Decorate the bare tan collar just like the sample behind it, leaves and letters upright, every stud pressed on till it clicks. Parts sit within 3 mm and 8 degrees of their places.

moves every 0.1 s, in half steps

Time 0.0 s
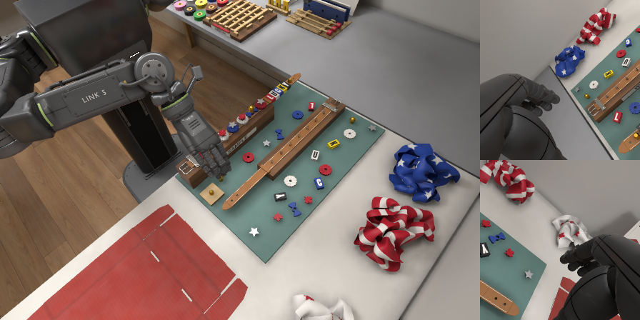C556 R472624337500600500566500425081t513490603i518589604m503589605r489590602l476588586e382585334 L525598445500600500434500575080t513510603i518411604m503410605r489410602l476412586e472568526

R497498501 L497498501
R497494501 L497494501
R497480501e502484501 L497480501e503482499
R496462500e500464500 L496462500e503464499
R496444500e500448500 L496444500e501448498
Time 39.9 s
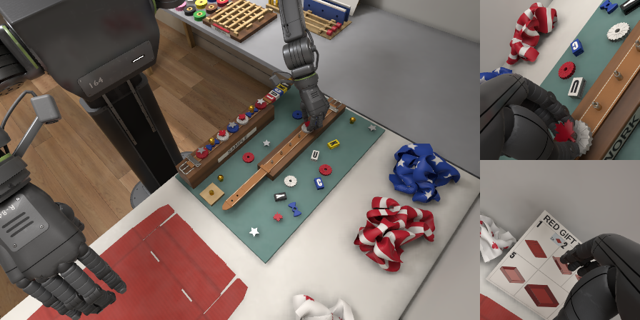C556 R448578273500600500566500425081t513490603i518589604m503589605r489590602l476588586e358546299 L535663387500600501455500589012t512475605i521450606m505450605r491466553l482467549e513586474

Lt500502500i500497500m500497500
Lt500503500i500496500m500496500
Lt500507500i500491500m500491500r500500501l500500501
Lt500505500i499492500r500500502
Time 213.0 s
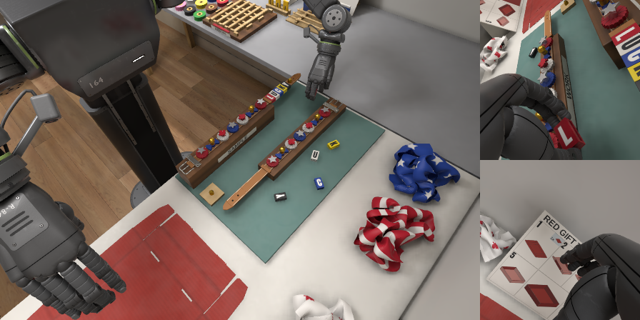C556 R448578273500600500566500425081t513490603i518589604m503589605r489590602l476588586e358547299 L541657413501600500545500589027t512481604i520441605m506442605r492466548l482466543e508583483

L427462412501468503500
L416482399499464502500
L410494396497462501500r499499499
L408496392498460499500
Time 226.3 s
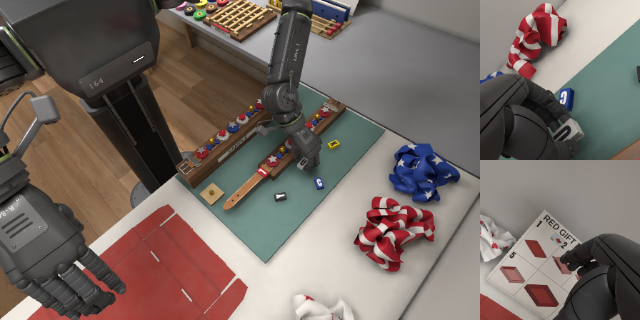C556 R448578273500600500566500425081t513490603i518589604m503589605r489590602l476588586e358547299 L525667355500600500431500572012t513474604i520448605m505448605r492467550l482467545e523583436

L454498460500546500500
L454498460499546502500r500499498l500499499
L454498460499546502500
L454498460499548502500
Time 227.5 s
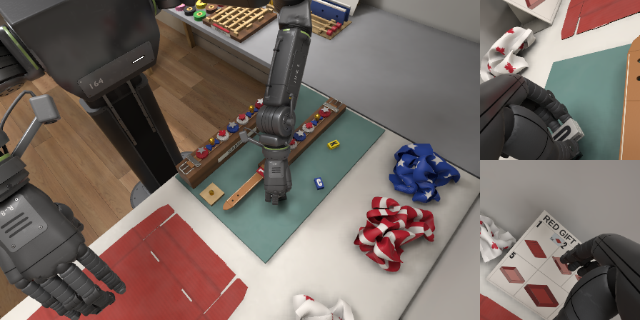C556 R448578273500600500566500425081t513490603i518589604m503589605r489590602l476588586e358546300 L503667333500600501508499600012t513474604i520448605m505449605r491465547l482465543e520581417

L458512464498542499500e480498440
L468522472498532499500e484520458
L478528482498522499500e489532478
L486526493e495540493
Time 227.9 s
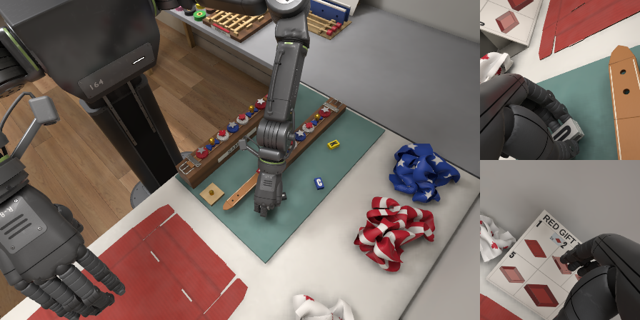C556 R448579272500600500566500425081t513490603i518589604m503589605r489590602l476588586e358547300 L498671328500600500525500597012t513474604i520448605m505449605r491465547l482465543e518583410

L494520499e497532501
hold
hold
hold
hold
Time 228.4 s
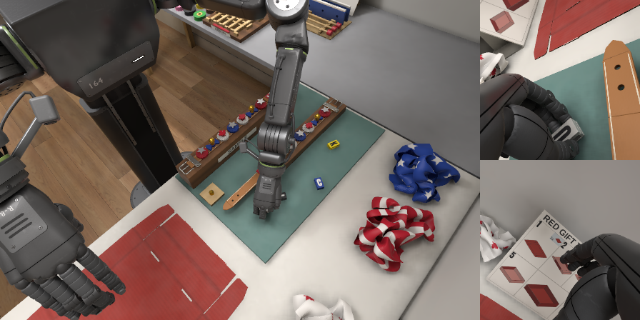C556 R448578272500600500566500425081t513490603i518589604m503589605r489590602l476588586e358546299 L497673328500600500527500596012t513474604i520448605m505449605r491465547l482465543e517587410

Lt500494498i499503499m500503499
Lt500501500i500501500m500501500
Li500499500m500499500
Lt500501500i500498500m500498500
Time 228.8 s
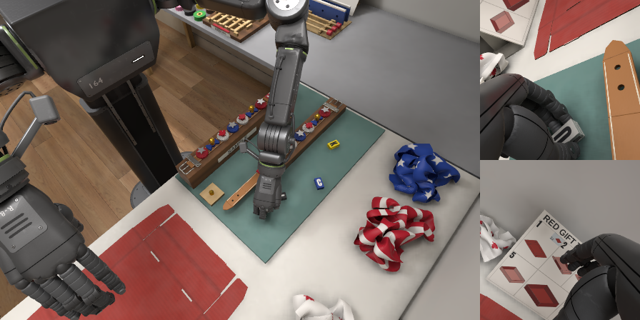C556 R448578273500600500566500425081t513490603i518589604m503589605r489590602l476588586e358546299 L497673328500600500527500596015t513476605i520447605m505448606r491465547l482465543e517587410

Lt500501500i500497500m500497500
Lt500502500i500497500m500497500
Lt500505500i500495500m500494500r500500502l500501503
Lr500501503
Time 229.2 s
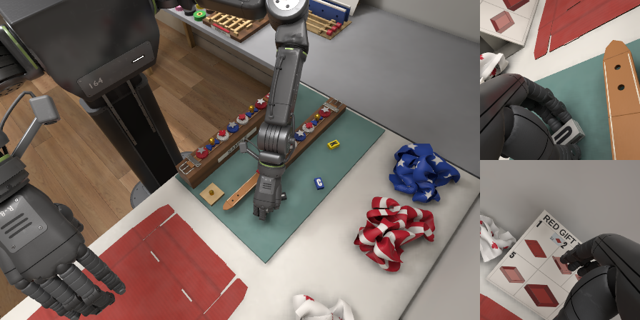C556 R448578273500600500566500425081t513490603i518589604m503589605r489590602l476588586e358546299 L497673328500600500527500596023t513479605i520443605m505443606r491465548l482466544e517587410

Lr500501506l500502505
Lt500501500
Ll500500502
Lr500500502l501500501
L498486504r500500502l501500501
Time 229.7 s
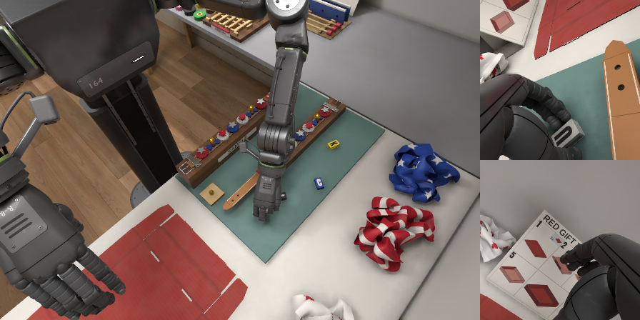C556 R448578272500600500566500425081t513490603i518589604m503589605r489590602l476588586e358546299 L497673328500600500527500596027t512481605i520441605m505440606r491466553l481467548e517587410

L498462504
L498442504r500500502l500500501
L496436503l500500501
L496450503502486501500e505476512
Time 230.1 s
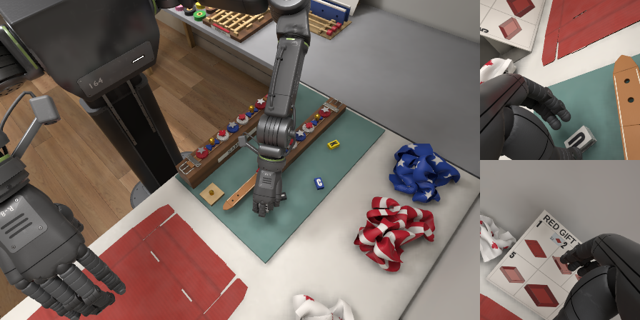C556 R448578273500600500566500425081t513490603i518589604m503589605r489590602l476588586e358546299 L497666328500600500526500596027t512481605i520441605m505440606r491466555l482467549e518583412

Re504500500 L497472505502462501500e507506517
L496488503500438500500
L499496502500416500500
L500496500498402499500
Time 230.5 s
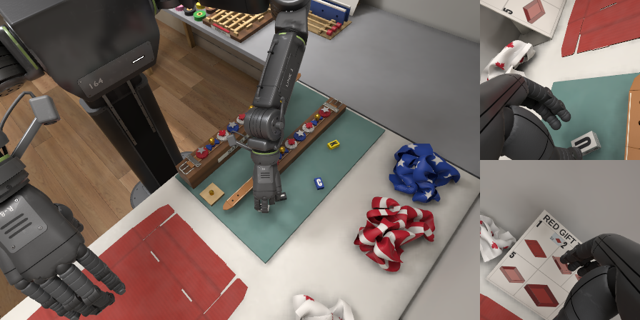C556 R448578273500600500566500425081t513490603i518589604m503589605r489590602l476588586e358546300 L497662329500600501497499600027t512481605i520441605m505440606r491466556l482467550e519586415

L501496498496396498500
L498498499496394498500e479542459
L498500499498392499500e473522440
L497500501501392498500e465498420
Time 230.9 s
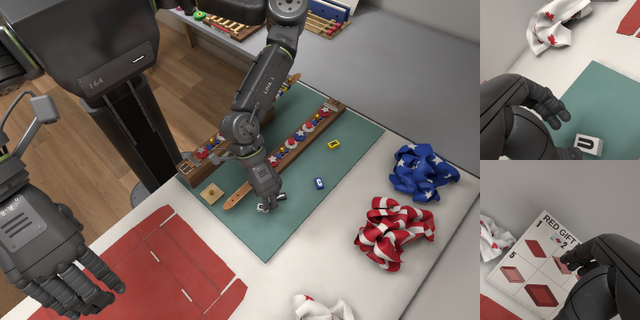C556 R448578273500600500566500425081t513490603i518589604m503589605r489590602l476588586e358546300 L497662328499600500440499580027t512481605i520441605m505440606r491466556l482467550e517593411

L497500501501394498500e458474408
L496500503501398498500e449444396
L498498504501424498500e455444415
L501496503502458496500
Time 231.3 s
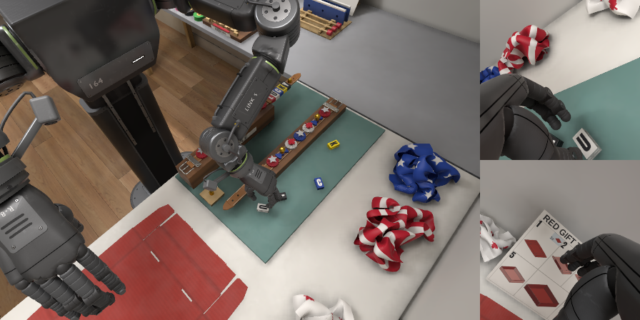C556 R448579272500600500566500425081t513490603i518589604m503589605r489590602l476588586e358546300 L497662328499600499406499534027t512481605i520441605m505440606r491466556l482467550e510586396

hold
hold
hold
L501500503500500500500
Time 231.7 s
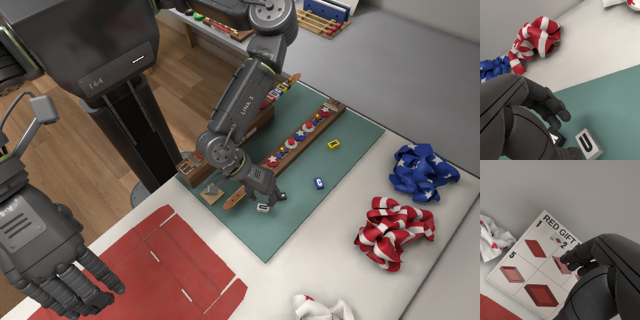C556 R448578273500600500566500425081t513490603i518589604m503589605r489590602l476588586e358546300 L497662328500600500404500527027t512481605i520441605m505440606r491466556l482467550e509584393

L499506502500498500500t500504500i500496500m500496500e495498493
L501522503500494500500t500506500i500494500m500494500e488498485
L502538501500492500500e481500476
L504548502e478502473
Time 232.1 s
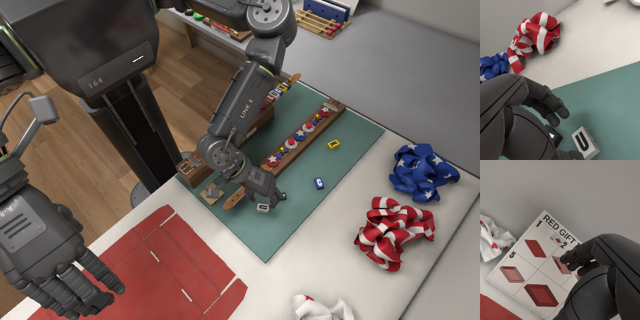C556 R448578272500600500566500425081t513490603i518589604m503589605r489590602l476588586e358546300 L497665328500600500403500525037t512485605i520436605m505435606r491466556l482467550e507584391

L502548501500496500500e479506475
L501538503e484510483
L501524503
hold
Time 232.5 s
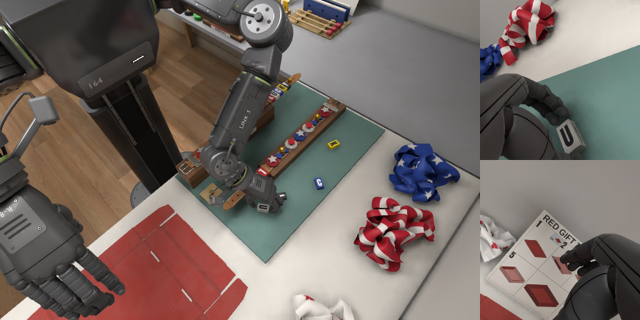C556 R448578272500600500566500425081t513490603i518589604m503589605r489590602l476588586e358546300 L498672328500600500403500523039t512486605i520435605m505434606r491466556l482467550e504585388

hold
L499502502
L499500502
hold
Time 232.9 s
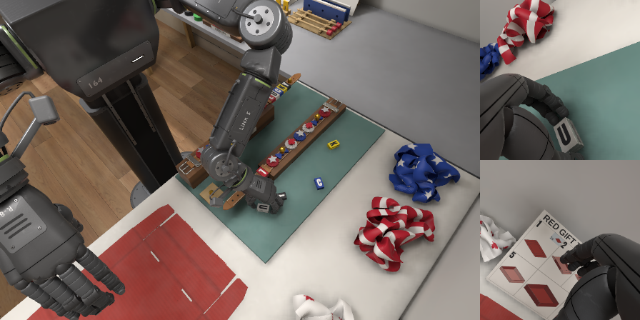C556 R448578272500600500566500425081t513490603i518589604m503589605r489590602l476588586e358546300 L498673328500600500403500523039t512486605i520435605m505435606r491466556l482467550e504586388

Lt500497500i500502500m500503500
Lt500494500i500505500m500506500
Lt500494500i500505500
Lt500495500i500505500m500506500
Lt500495500i500505500m500506500
